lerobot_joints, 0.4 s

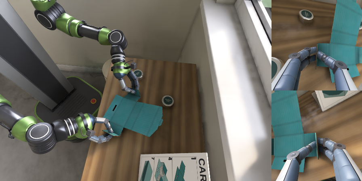R joints -7 -1 91 66 -64 55, 572 -29 775, 62 35 -70, 23 -94 -26, 0, tips 0 -6 144, 12 6 146, -12 5 145. L joints 13 -11 102 65 -68 54, 539 189 780, 70 -15 -70, 4 -97 24, 0, tips 0 6 144, 12 -6 147, -12 -5 145. Torso joints 587. Base. Camera 734 -75 1380, -27 39 -88, 82 58 0
{"right_j1.pos": -7.4, "right_j2.pos": -1.3, "right_j3.pos": 90.9, "right_j4.pos": 65.8, "right_j5.pos": -64.0, "right_j6.pos": 55.0, "right_grip.pos": 0, "right_thumb_x.pos": 0.0, "right_thumb_y.pos": -5.9, "right_thumb_z.pos": 144.1, "right_index_x.pos": 11.5, "right_index_y.pos": 6.3, "right_index_z.pos": 145.7, "right_middle_x.pos": -11.5, "right_middle_y.pos": 5.2, "right_middle_z.pos": 144.9, "left_j1.pos": 13.2, "left_j2.pos": -11.0, "left_j3.pos": 101.7, "left_j4.pos": 65.3, "left_j5.pos": -68.4, "left_j6.pos": 53.9, "left_grip.pos": 0, "left_thumb_x.pos": 0.0, "left_thumb_y.pos": 6.3, "left_thumb_z.pos": 144.0, "left_index_x.pos": 11.5, "left_index_y.pos": -6.1, "left_index_z.pos": 146.7, "left_middle_x.pos": -11.5, "left_middle_y.pos": -4.6, "left_middle_z.pos": 144.7, "t1.pos": 587.1, "forward.pos": 0.0, "left.pos": 0.0, "turn_left.pos": 0.0}

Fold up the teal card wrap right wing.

{"right_j1.pos": -8.0, "right_j2.pos": 9.2, "right_j3.pos": 84.4, "right_j4.pos": 55.7, "right_j5.pos": -75.4, "right_j6.pos": 79.9, "right_grip.pos": 0, "right_thumb_x.pos": 0.0, "right_thumb_y.pos": 18.1, "right_thumb_z.pos": 130.1, "right_index_x.pos": 11.5, "right_index_y.pos": -20.1, "right_index_z.pos": 129.3, "right_middle_x.pos": -11.5, "right_middle_y.pos": -16.7, "right_middle_z.pos": 132.7, "left_j1.pos": 12.2, "left_j2.pos": -0.5, "left_j3.pos": 96.5, "left_j4.pos": 56.3, "left_j5.pos": -80.3, "left_j6.pos": 79.2, "left_grip.pos": 0, "left_thumb_x.pos": 0.0, "left_thumb_y.pos": -20.5, "left_thumb_z.pos": 127.9, "left_index_x.pos": 11.5, "left_index_y.pos": 22.4, "left_index_z.pos": 129.0, "left_middle_x.pos": -11.5, "left_middle_y.pos": 15.3, "left_middle_z.pos": 133.4, "t1.pos": 587.4, "forward.pos": -0.1, "left.pos": 0.0, "turn_left.pos": 0.0}
